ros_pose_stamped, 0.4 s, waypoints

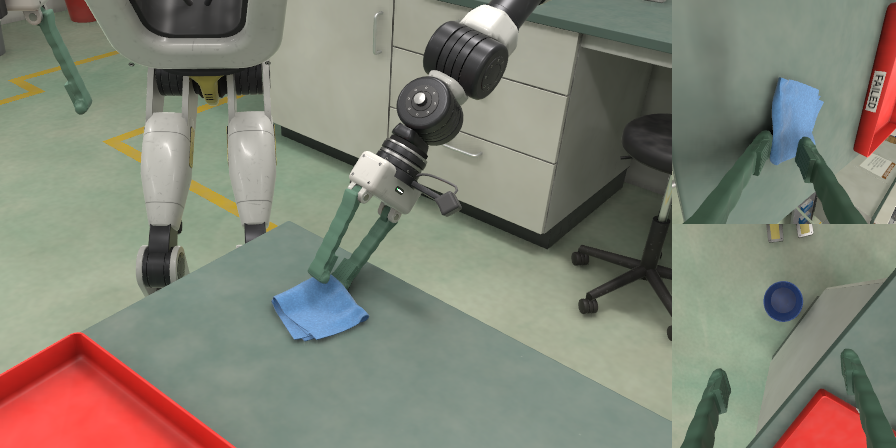R 557 -123 1065, 0 0 -100, 0 100 0, 124. L 635 252 852, 42 -53 -74, 45 -58 68, 28. Camera 1388 230 1408, -84 3 -54, 3 100 0
right_pose: {position: {x: 0.5571, y: -0.1227, z: 1.0647}, orientation: {x: 0.000, y: 1.000, z: 0.000, w: 0.000}}
right_gripper: {position: 0.1240}
left_pose: {position: {x: 0.6347, y: 0.2516, z: 0.8517}, orientation: {x: 0.882, y: 0.301, z: 0.118, w: 0.343}}
left_gripper: {position: 0.0282}

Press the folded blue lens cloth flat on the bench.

right_pose: {position: {x: 0.5570, y: -0.1223, z: 1.0649}, orientation: {x: 0.000, y: 1.000, z: 0.000, w: 0.000}}
left_pose: {position: {x: 0.6314, y: 0.2658, z: 0.8750}, orientation: {x: 0.927, y: 0.293, z: 0.076, w: 0.222}}
left_gripper: {position: 0.0456}
